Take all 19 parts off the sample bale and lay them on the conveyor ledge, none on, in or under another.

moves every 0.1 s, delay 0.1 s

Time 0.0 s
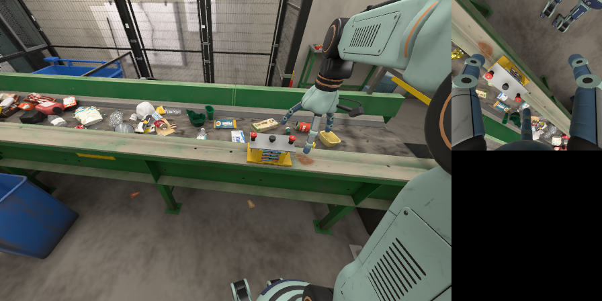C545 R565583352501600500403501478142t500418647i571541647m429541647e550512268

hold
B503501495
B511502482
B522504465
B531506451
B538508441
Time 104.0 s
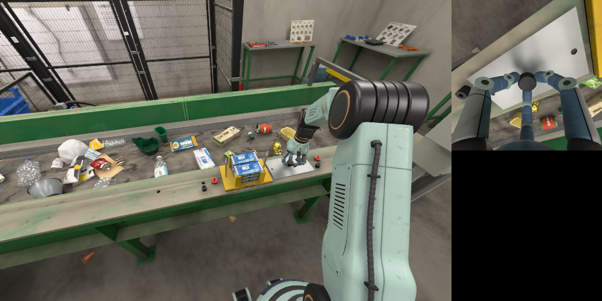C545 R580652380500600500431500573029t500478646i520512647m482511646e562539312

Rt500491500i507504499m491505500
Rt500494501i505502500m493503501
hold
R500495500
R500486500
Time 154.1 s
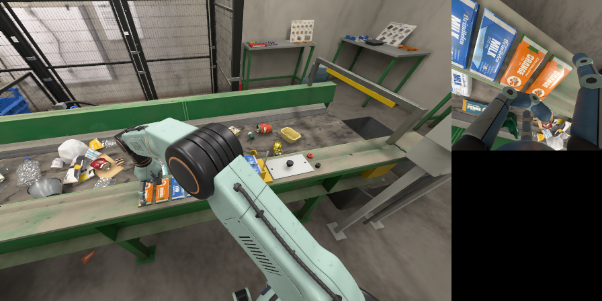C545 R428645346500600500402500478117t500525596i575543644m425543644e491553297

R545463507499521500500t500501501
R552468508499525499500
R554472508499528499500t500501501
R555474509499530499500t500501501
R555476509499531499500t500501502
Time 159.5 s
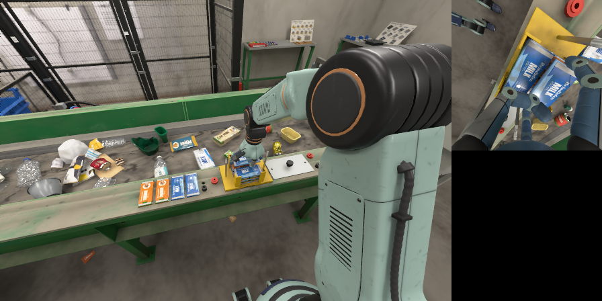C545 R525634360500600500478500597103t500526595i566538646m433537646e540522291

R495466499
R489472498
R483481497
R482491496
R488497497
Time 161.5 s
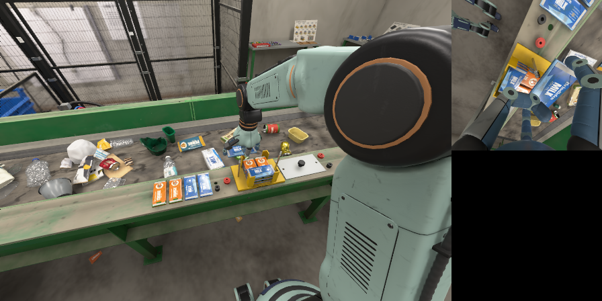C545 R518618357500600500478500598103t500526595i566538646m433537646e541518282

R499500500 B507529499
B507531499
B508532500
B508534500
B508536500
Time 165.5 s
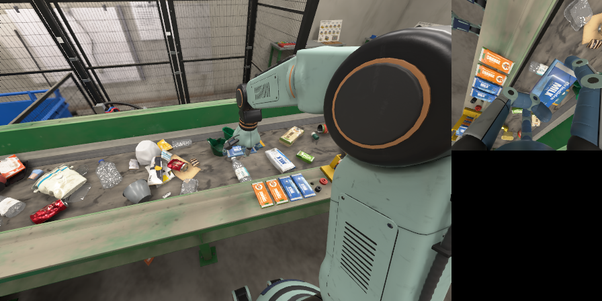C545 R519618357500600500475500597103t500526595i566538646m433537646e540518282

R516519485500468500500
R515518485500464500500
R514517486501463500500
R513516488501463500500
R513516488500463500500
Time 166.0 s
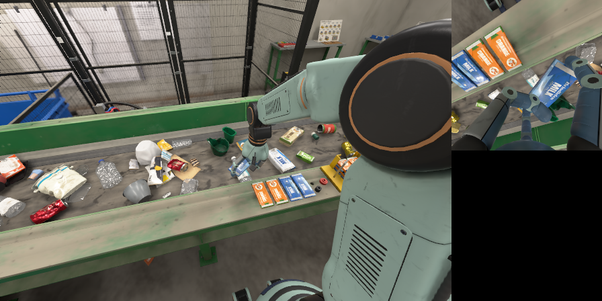C545 R527628349499600500422499563103t500526595i566538646m433537646e542516280

R512517488500463499500
R512519488500462499500
R512522489500463500500
R513530489500468500500
R512536489501475500500
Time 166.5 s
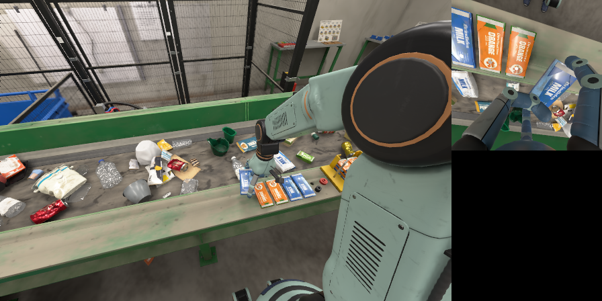C545 R533639343500600500400500497103t500526595i566538646m433537646e543517281

R508537492500485500500
R504532496
R502522499
R501514499
R500506499
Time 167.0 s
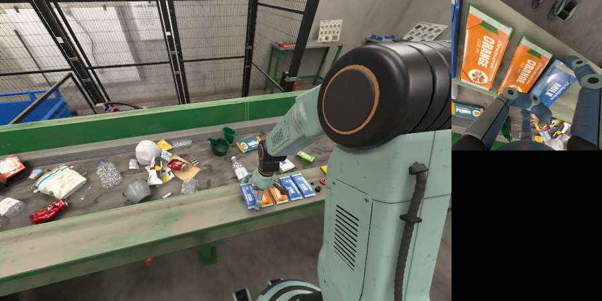C545 R536656340500600499402500479103t500526595i566538646m433537646e543522291

hold
R500500500
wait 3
Rt500501503i503502500m497502500
Rt500501502
Rt500499499i503502500m497502500
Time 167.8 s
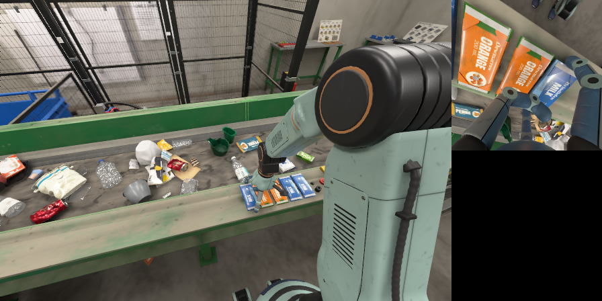C545 R536657340500600500402500479104t500526596i567538646m432538646e543523292

Rt500499499i503502500m497502500
Rt500499499
Rt500500499i503502499m498502499
Ri503502499m497503499
Rt500501500i503502499
Rt500500501
Rt500500501
Rt500500501
Rt500501501
R500498500t500501502
R500489500
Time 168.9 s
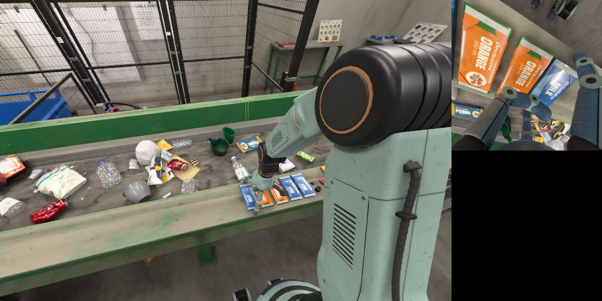C545 R536657340500600500402500479117t500526597i575543644m425544644e543523292

R501478500
R510465501501504500500t500499499
R522457501500508500500
R537461502500513500500t500499499
R548470503500517500500t500499498
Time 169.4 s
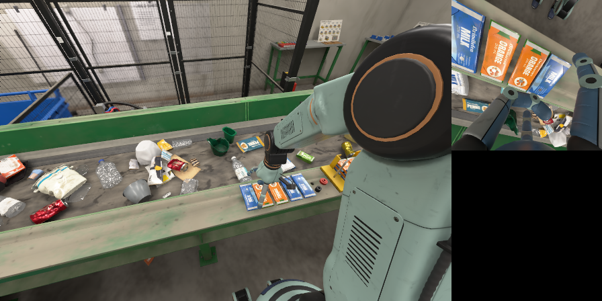C545 R541642340500600500401500485117t500526597i575543644m425544644e546517281

R554475503499520500500t500500499
R557478503499522499500
R557480503499524499500
R559480503500526499500t500500501
R557481503500526499500
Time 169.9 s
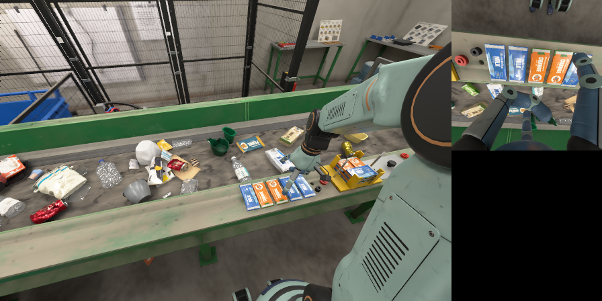C545 R570628341499600500403499524117t500526596i575543644m425544644e553514274

R557482503499526499500t500501501
R559484504499527499500t500501501
R560488506499528499500t500501502
R561493508500527499500t500500501
R560497510500525499500t500499499
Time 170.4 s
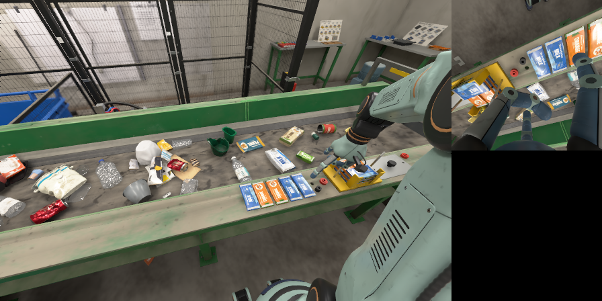C545 R598619343499600500423499564118t500527598i575543644m425544644e562516278

R559500510500524499500t500499499
R559501511500522499500t500499499
R560501511500520499500t500499498
R558502510500518499500
R550504509500513499500t500500499
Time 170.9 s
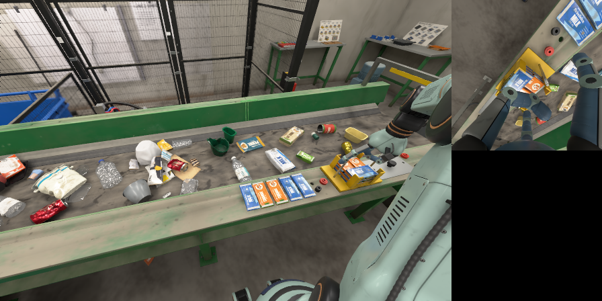C545 R635617348499600500463500593117t500526596i575543644m425544644e580526289

R540505507500508499500
R523507505500504499500t500501501
R510507502
R502504501t500501502
hold
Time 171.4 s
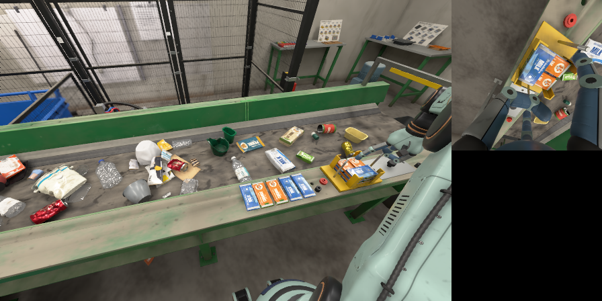C545 R652620351500600499477500597117t500526596i575543644m425544644e592536294

Rt500501502
Rt500500501
R499502500t500499499
R498511499t500499499
R498522499t500499499
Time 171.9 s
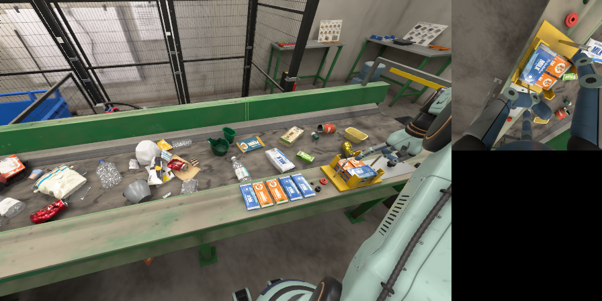C545 R653620352500600500477500597118t500527598i575543644m425544644e592536294

R498533499t500499498
R499537500
R500533500t500500499
R500526499
R500517500t500500501
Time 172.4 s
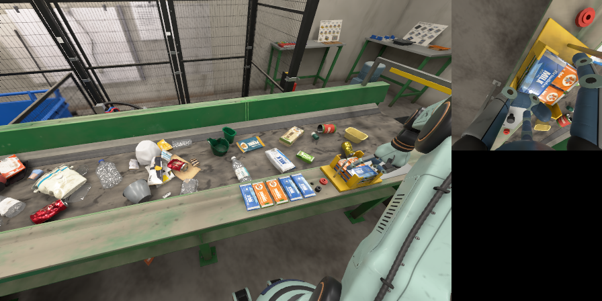C545 R652635351500600500477500597117t500526595i575543644m425544644e594540298

R500510500t500500501
R500505500t500501501
Rt500501502
hold
hold
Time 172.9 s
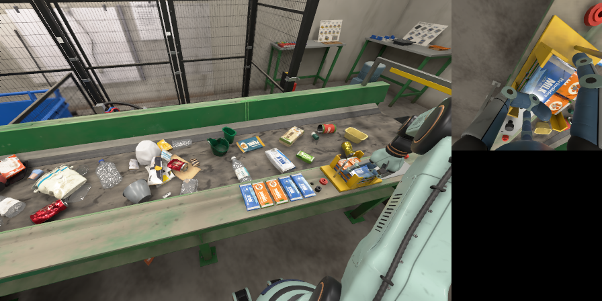C545 R652642351500600500477500597117t500527597i575543644m425544644e595541299

Rt500499498i496498501m505497502
Rt500499499i497498501m502498501
Rt500499499i497498501m502499501
Rt500499499i497498501m502499500
Rt500500499m502499500
Ri497498500
Ri497499500m503498500
Ri497498500
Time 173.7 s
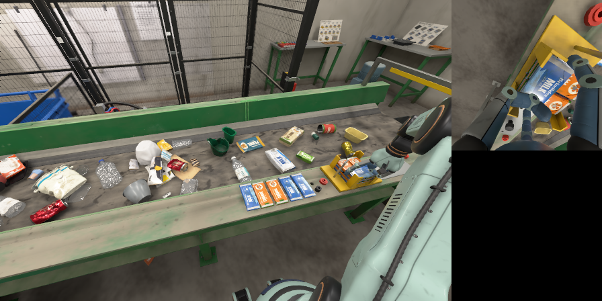C545 R652642351500600500477500597108t500526596i568539646m430541646e595541299

Rt500501501i496498501m503498501
Ri496498501m504498501
Rt500501502i495498501m505498501
hold
hold
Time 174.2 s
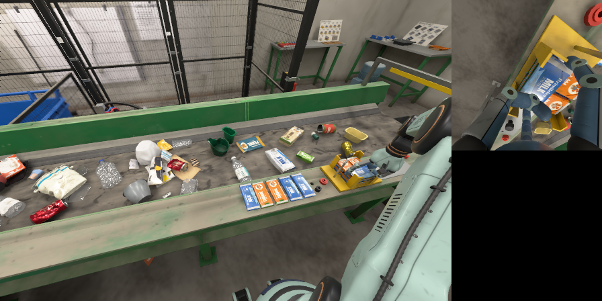C545 R652642351500600500477500597104t500527598i565537646m433538646e595541299

R499497504t500499499
R497493509
R497484511
R498475510
R498467505
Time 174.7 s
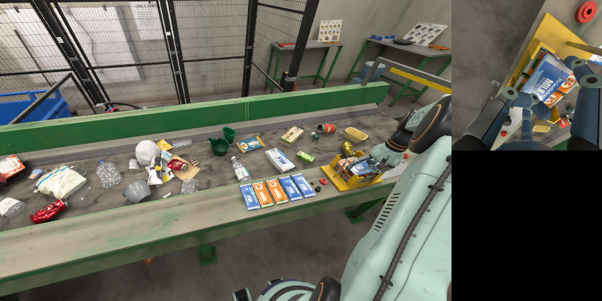C545 R651637355500600500477500597103t500526597i565537646m433538646e594541299

R498464501
R496463499
R491468498
R484478497
R481489496
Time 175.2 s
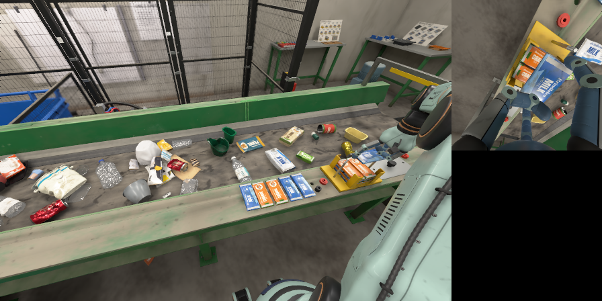C545 R648619355500600500477500597103t500526597i565537646m433538646e590535296

R488497497
hold
R500500500500500501500
hold
R498500500
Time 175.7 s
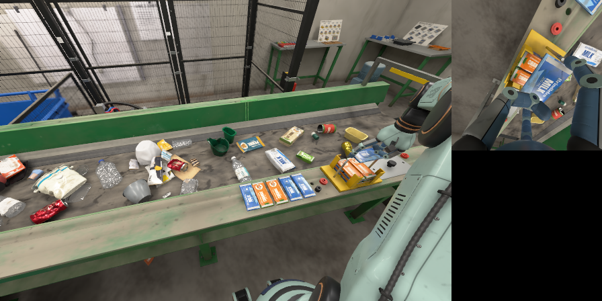C545 R643617354500600500477500597103t500526597i565537646m433538646e586532294

R485500498500497500500
R469500497500493500500
R453499495500489500500
R442499494500485500500
R438499493500481500500
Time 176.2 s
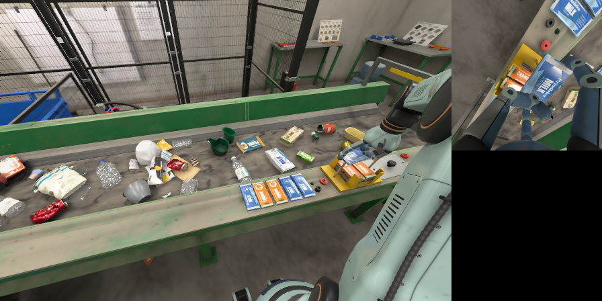C545 R628617352500600500465500594103t500526597i565537646m433538646e578526290

R437500492500478500500
R438504492500477501500
R438507491500475501500
R439510491500474501500
R439513491499474501500
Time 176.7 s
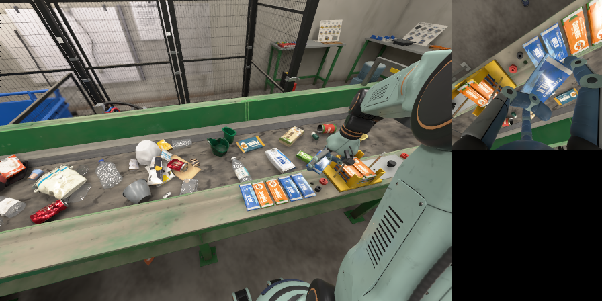C545 R594620348501600501428500570103t500526597i565537646m433538646e561517280

R439515490499473501500
R439516490500473501500
R440516490500473501500
R440516490500474501500
R439516490500475501500
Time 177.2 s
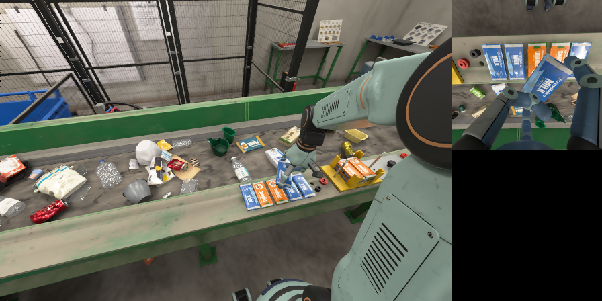C545 R560628343501600500403501526103t500526597i565537646m433538646e551514275

R440516490500477501500
R439517490500479501500
R441520490500481501500
R445527492500484501500
R452535493500489501500
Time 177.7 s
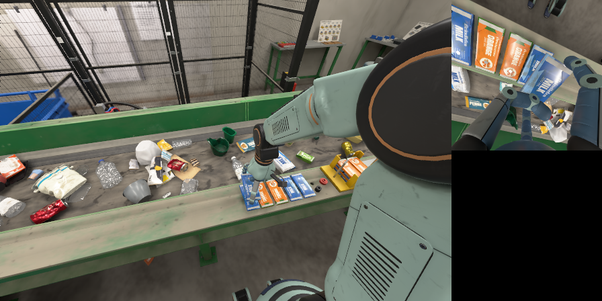C545 R528638337501600500401501486103t500526597i565537646m433538646e543515276

R470538495500494501500
R485537498
R496526500
R499515500
R500507500
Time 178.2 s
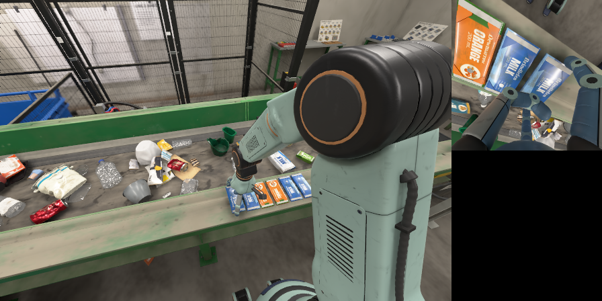C545 R517655335501600500402501478103t500526597i565537646m433538646e535522288

hold
hold
Rt500500498i502501500m496502499
Rt500500499i503502500
Rm495503499
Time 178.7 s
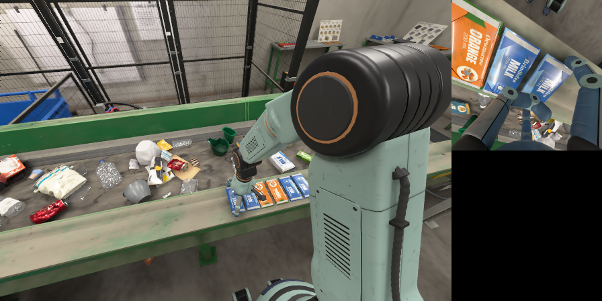C545 R516656336500600500402500478105t500526596i566537646m431539646e534522290

Ri503502499
Rt500500501i503502500
Rm499501500
Ri502502499m499501500
Rt500501501i503503499m499501500
Rt500501502m499502500
Rt500500501i503502499m499501500
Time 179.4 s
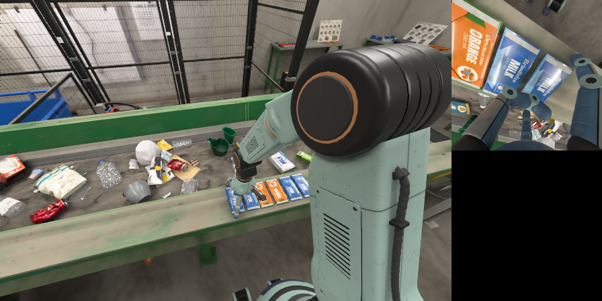C545 R516656336500600500402500478115t500527597i573542645m426542645e535522290

Rt500499499
hold
R500498500t500499498
R500489500
R502477500500501500500
R512464503500508500500
R525458506500516500500
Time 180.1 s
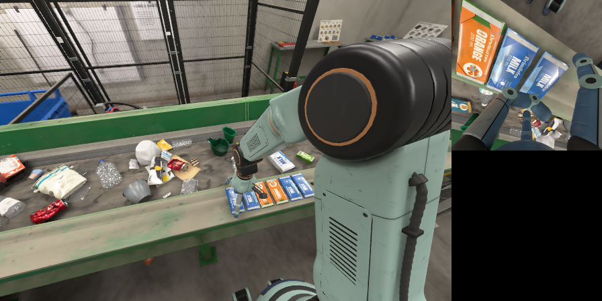C545 R517651335500600500402500479117t500526596i575543645m425543645e536520286

R540463510500525500500t500501501
R552472513499532500500
R556480514499536500500t500501501
R554485513500537500500t500501501
R552486512500539499500t500501502
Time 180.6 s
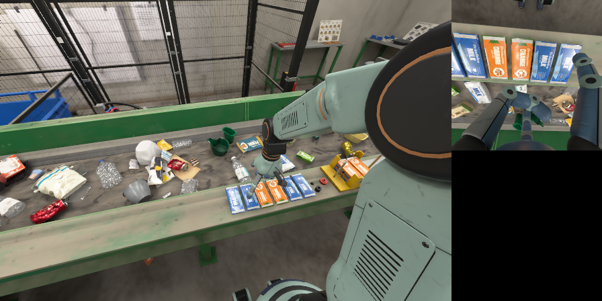C545 R536634340499600500402499521117t500526597i575543645m425543645e546514276

R550486512499539499500t500500501
R548487512499540499500t500499499
R546488511500539499500t500499499
R546488510500539499500t500499499
R545488510499538499500t500499498
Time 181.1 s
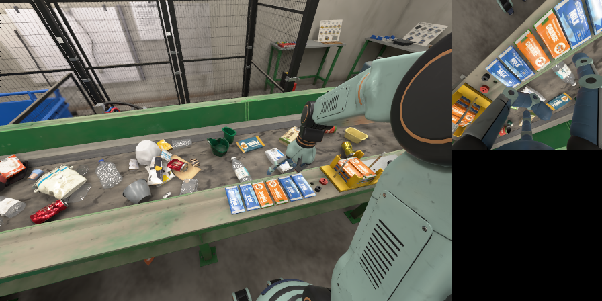C545 R566626347499600500448499585117t500527597i575543645m425543645e552515276

R543489511499538499500
R544489511500539499500t500500499
R545490511500539499500
R547492511500539500500t500500501
R548495511500538500500t500500501
